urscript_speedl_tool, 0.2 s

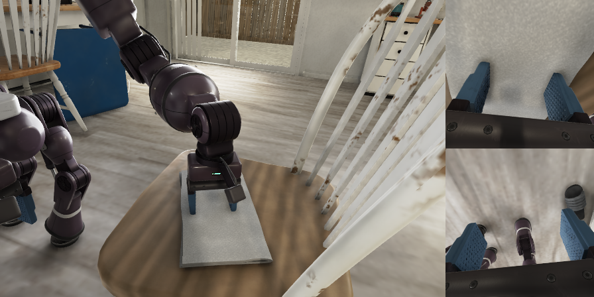R -306 303 283, 0 100 0, -35 0 -94, 94. L -3 362 449, 0 100 0, -98 0 -18, 70. Camera 836, 2 47 88, 100 -5 0

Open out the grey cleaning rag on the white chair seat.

speedl(in_tool([0.000, 0.000, 0.000, 0.00, 0.00, 0.00]), a=5) # right
rq_move(0) # right
speedl(in_tool([0.022, 0.030, -0.004, 0.00, 0.01, -0.84]), a=5) # left
rq_move(66) # left
